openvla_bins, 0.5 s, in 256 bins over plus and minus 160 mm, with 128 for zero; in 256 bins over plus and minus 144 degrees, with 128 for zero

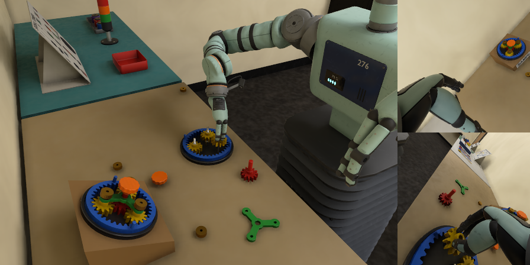R 64 9 920, -1 81 58, 0 58 -81, 11, tips 13 26 104, 18 49 105, 3 50 105. L 213 32 370, 0 80 60, 90 -26 35, 81, tips 13 10 103, 18 -89 104, 3 -90 105. Base. Camera 620, 0 -80 -60

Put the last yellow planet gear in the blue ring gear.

128 136 134 128 128 128 0 128 128 128 128 128 128 128 128 128 128 128 128 128 128 128 255 128 128 128 128 128 128 128 128 128 128 128 128
